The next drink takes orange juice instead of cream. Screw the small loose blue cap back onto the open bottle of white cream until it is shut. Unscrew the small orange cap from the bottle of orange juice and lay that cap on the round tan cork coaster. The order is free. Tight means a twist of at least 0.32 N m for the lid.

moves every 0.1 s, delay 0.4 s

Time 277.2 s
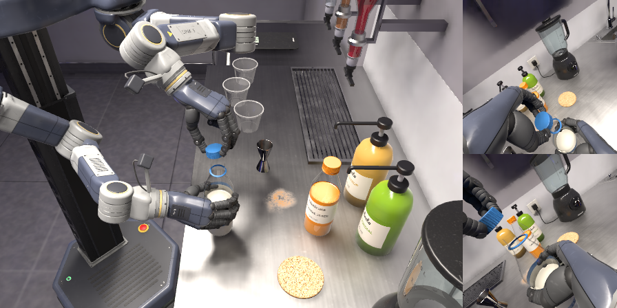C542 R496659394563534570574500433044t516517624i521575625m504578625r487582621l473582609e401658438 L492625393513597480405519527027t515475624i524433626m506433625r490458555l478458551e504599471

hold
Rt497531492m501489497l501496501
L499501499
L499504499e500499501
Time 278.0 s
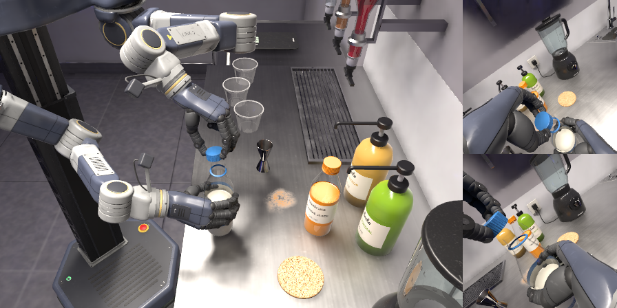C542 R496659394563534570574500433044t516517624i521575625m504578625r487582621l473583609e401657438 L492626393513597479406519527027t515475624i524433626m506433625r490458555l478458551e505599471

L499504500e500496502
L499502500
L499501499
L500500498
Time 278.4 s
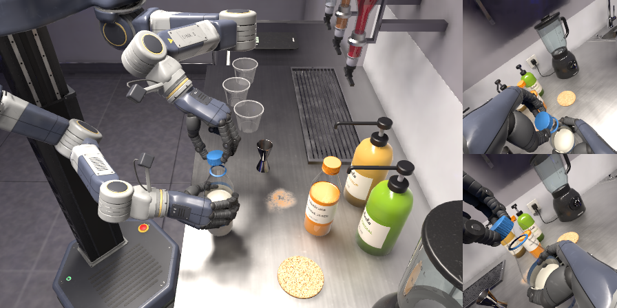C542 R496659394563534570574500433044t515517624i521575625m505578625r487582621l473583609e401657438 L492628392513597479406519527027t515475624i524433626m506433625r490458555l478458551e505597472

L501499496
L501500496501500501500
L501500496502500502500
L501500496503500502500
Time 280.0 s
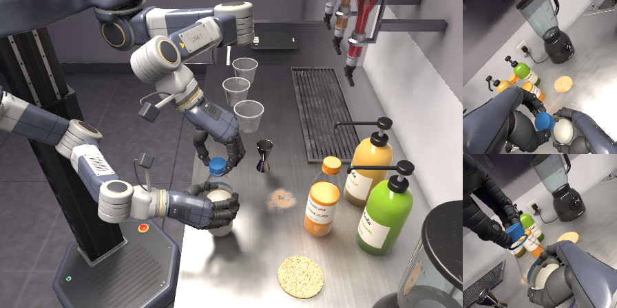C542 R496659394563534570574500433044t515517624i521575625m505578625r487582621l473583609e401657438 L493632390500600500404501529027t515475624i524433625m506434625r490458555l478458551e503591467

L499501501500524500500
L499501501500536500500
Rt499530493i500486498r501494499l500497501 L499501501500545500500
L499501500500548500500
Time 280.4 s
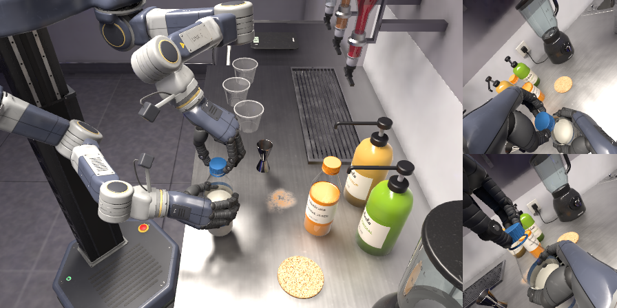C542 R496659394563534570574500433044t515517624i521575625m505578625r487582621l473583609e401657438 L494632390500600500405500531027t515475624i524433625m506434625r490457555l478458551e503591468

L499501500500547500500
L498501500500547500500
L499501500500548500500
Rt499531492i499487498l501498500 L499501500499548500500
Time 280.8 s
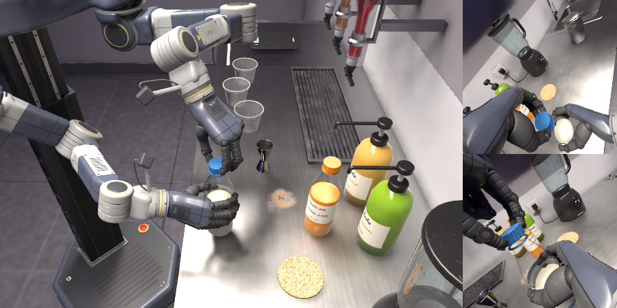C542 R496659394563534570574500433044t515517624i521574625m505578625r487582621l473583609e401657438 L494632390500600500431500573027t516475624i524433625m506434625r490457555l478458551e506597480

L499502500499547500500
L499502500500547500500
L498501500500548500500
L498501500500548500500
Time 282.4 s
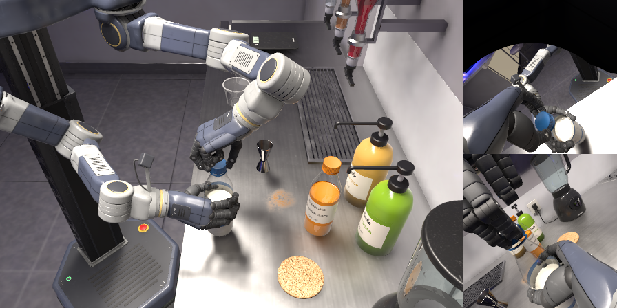C542 R496659394563534570574500433044t515517624i521574625m505577625r488582621l473584609e401657438 L493632389499600499600501498026t516475624i524433625m506434625r490457555l478458551e498602454

Rt501531492l500497500 L498500500500500500500
hold
L499500501t501480495i499511497m500509497
L499500501500498499500t500497500i500502500m500502500
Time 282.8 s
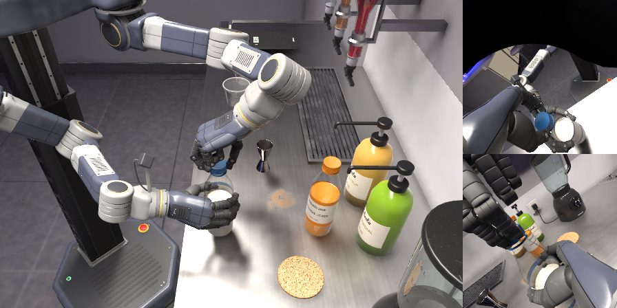C542 R496659394563534570574500433044t515517624i521574625m505577625r488582621l473584609e401657438 L494632389499600499600501497026t515475624i524433625m506434625r490457556l478458551e498601454

L499501501500494498500t500501500i500499500m500499500
L499501501500488499500t500502500i499497500m500497500
Rl500496501 L499501500500477500500t501503500i499496500m500497500
L500500500500463500500t501505500i500494500m500495500r500501501l500501501e513511537
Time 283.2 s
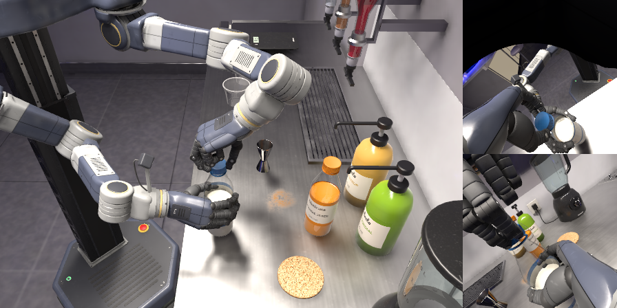C542 R496659394563534570574500433044t515517624i521574625m505577625r488582621l473583609e401657438 L493632389498600499600502497027t515475624i524433625m506434625r490457556l478458551e498601454

Re501500499 L499499501500452499500t500509499i500488499m500488499r500501502l500500503e514511547
Rm499489496l501498500 L498499501500448500500t500507500i500491500m501488499r500502506l500501504e511510549
L498499501499448500500i500495500m501493500r500501504l501502506e507507544
L498498499499448500500m501500500r500501507e504497539
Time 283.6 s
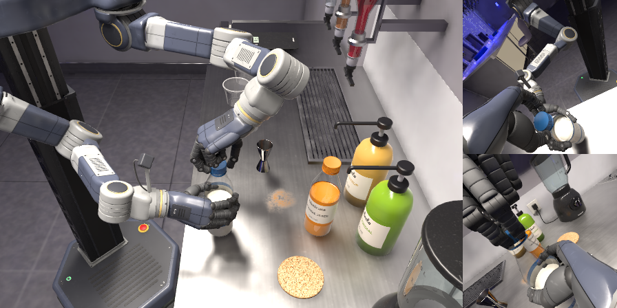C542 R496659393563534570574500433044t515517624i521574625m505577625r488582621l473583609e401657438 L494633389500600499599501517033t515478624i524430626m506430626r490457556l478458551e501604460

Re503502499 L497499499499449500500i500501500m500502500r500501505l501500502e503488531
L498499499499452500500r500501503l501500502e502481521
L498499500500454500500r500500502e500476510
L498499500500455500500e499478496
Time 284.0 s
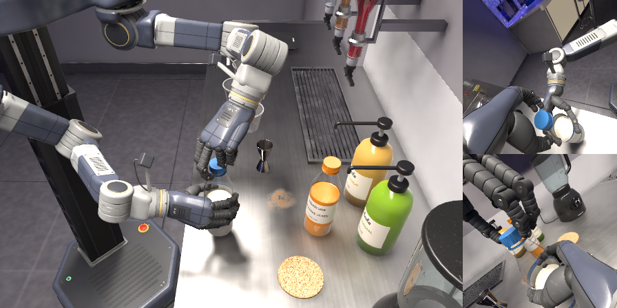C542 R496659394563534570574500433044t515517624i521574625m504577625r488582621l473583609e401657438 L494632390501600500560499580053t515486624i524419625m506418625r490459561l478460555e506607480

L498500499500455500500
L498499499499453500500
L498499499499450500500
L498499499500454500500e492479462
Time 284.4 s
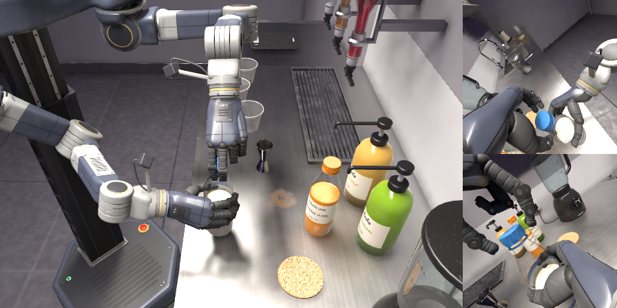C542 R496659394563534570574500433044t515517624i521574625m504577625r488582621l473583609e401657438 L494632390501600500491500600052t515487624i524420626m506420625r490460565l479460559e507599490

L498499500500462500500e491484465
L498499500500476500500e494492477
hold
hold
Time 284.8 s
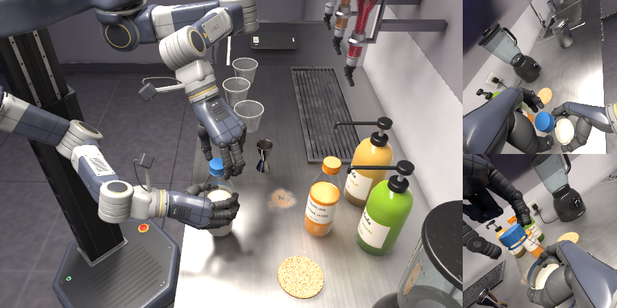C542 R496659394563534570574500433044t515517624i521574625m504577625r488582621l473583609e401658438 L494632390501600500428501570052t515487624i524420626m506420625r490460566l479460559e505591480

L499499501501500500500
hold
Lt500494500i500506500m500506500
L498500500t500488500i500512500m500512500
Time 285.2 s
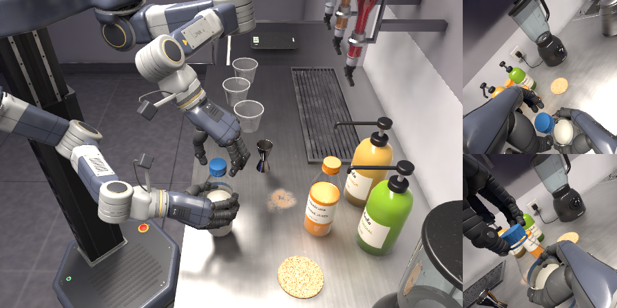C542 R496659393563534570574500433044t515517624i521574625m504577625r488582621l473583609e401657438 L494632389501600500408501539052t515487624i524420626m506420625r490460566l479460559e503586471

Lt500488500i500512500m500512500
Lt500489500i500513500m500512500
Lt500499500i500501500m500499500
Lt501489497i499503498m500502498r500500498l500500499
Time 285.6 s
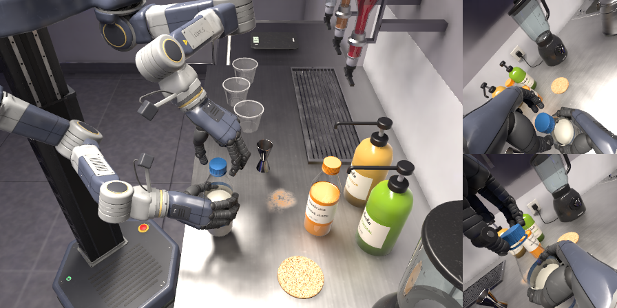C542 R496659394563534570574500433044t515517624i521574625m504577625r488582621l473583609e401657438 L494632390501600501408500539049t515486625i524421626m506421625r490460566l479460559e502586471

Lt502476492i498508496m500507496r500500497l500500497
Lt503469488i498514495m499513494
L499499500500503500500t503471490m499512495r500500497
L498499500500511500500t503470489i498517495m499515495r500500497l501499498
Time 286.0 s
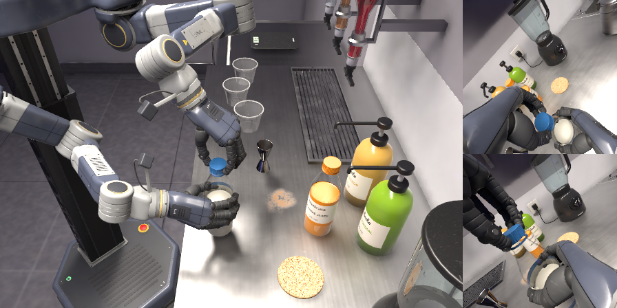C542 R496659394563534570574500433044t515517624i521574625m504577625r488582621l473583609e401657438 L494632390501600501408500539030t515478625i524433626m506433626r490460566l479460559e503586471

L498499500500522500500l501499498
L499499500500534500500r500500497l501499498
L499499501500543500500l500500498
L499499501499546500500r500499497l500500498
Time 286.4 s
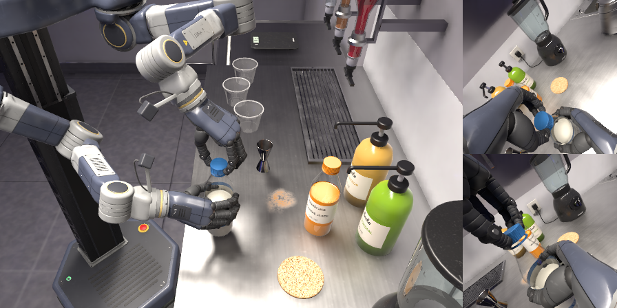C542 R497659393563534570574500433043t516517624i521574625m504577625r488582621l473583609e401657438 L494633390500600501409500540027t515474624i524432625m506432624r490460563l479460556e503586471

L498499500499546500500
L498499500500546500500r500499498l500499498
L498499499500546500500
L499499500499547500500
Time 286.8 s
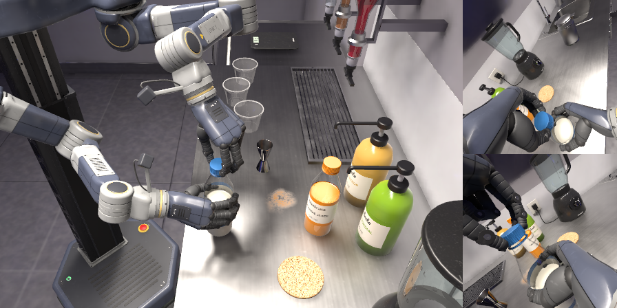C542 R496659394563534570574500433043t516517624i521574625m504577625r488582621l473583609e401657438 L494632390501600502437499578027t516475624i524433625m505433625r490460560l479459554e506592482

L499499500500547500500t502470489r500499499
L498500500500546499500
L498500500500547499500
L498499501500547500500t497469489i498517495m501512495r499499499
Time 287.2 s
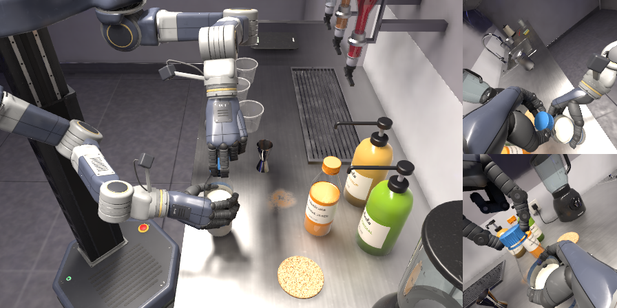C542 R496659394563534570574500433043t516517624i521574625m504577625r488582621l473583609e401657438 L494633390501600501501499600027t516475624i524433625m505433625r490459557l478459551e507604488

Rm501489497r500494500l500497501 L498500500500547500500t493470489
L498500500500545499500t490470489i499518495m501510496
Rt500527494r500495500 L498500501500532499500
Rt499524494m500495499r500494500 L499500502500519499500t487470488
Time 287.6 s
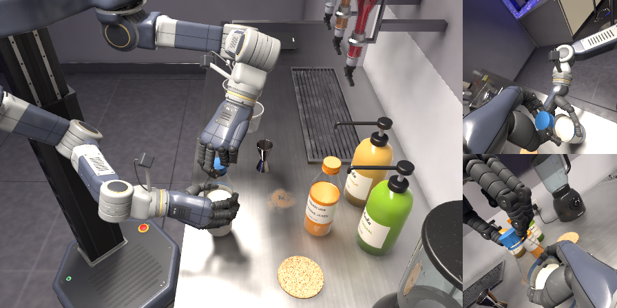C542 R496659394563534569574500433043t516517624i521574625m503577624r488582621l473583609e401658439 L494633389501600499565500576026t522475624i523432625m505435624r490458556l478458551e505610478

R499499501500500500500 L498499501500498500500
Lt487470488i498520494
Rm500497499r500495499
hold
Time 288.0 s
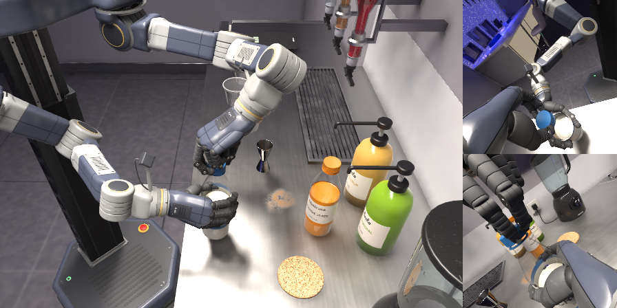C542 R497659394564534569574500432033t516523623i521571624m504570623r488578621l473584609e401658439 L494632388499600497597502526026t525474624i523431625m505436624r490457556l478458551e501607462

R498499500
hold
L499499500500506499500t493471489
L499499501500512499500
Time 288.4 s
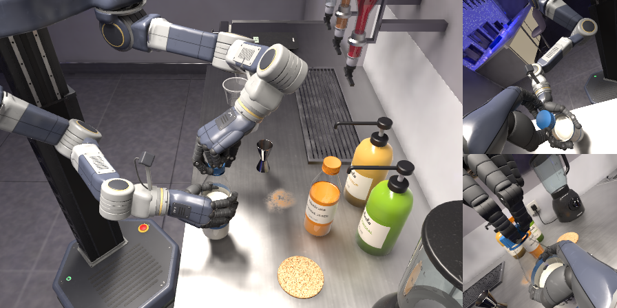C542 R497659394565534568573500431033t515523623i521571624m504570623r488576621l473584609e400658440 L493632389498600497596503529026t517474624i524431626m505435624r490457556l478458551e502608462

L498500500500515499500
L498500500501515499500t504474491i497523493m500510497
R497500497 L499500501501514499500t514484495i498518495m500507498e494488485
Re502500498 L499500501500514499500e495480490
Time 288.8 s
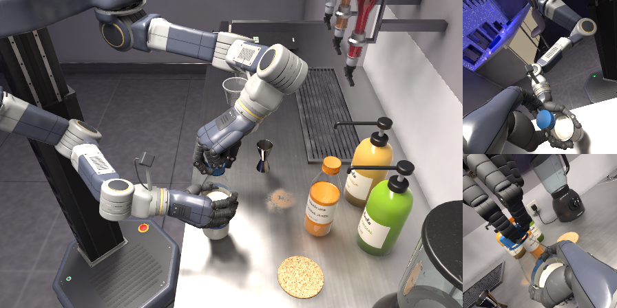C542 R497659394564534569573500432033t515523623i521571624m504570623r488576621l473584609e400658440 L493632389498600497596503528026t516474624i524431626m505435624r490457556l478458551e501607462

Rt500522495i500489498m500499500r500496500 L500500501500514499500t511490497m499509497e495472491
L501500501500513499500t509493498i498510497m499508497e493469491
L501500501500508499500t507498501i498507499m499507499e494479494
Ri500490499r500496499 Lt505503503i499505500m500505499e497492497
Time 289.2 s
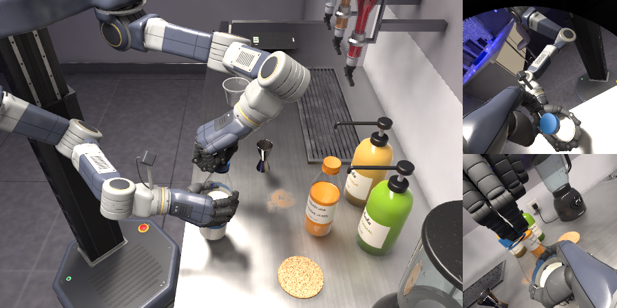C542 R497659395563535569574500433032t515523623i521571624m504569623r488574621l473583609e401658439 L493632388498600497600502504000t506453617i523442624m506443622r490457556l478458551e499604455

Lt505506503i500503499m500504499
Lt504506503i500503499m500504499
L498499500500500500500t504507503m500503499r500500501l500500501
Rt499521495i500488498 L498499500i500502500r500500502
